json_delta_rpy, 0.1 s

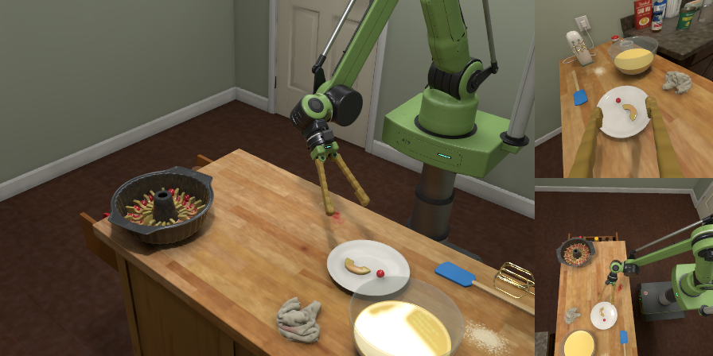R 745 82 1029, 30 74 -60, 93 -38 0, 81. Camera 1681 652 1798, -63 -56 -54, -67 74 1

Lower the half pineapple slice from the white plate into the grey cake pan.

{"arm": {"position": {"x": 6.1, "y": 5.5, "z": -15.2}, "rotation": {"roll": 0.2, "pitch": 0.0, "yaw": -0.1}, "grip": 0.48}}
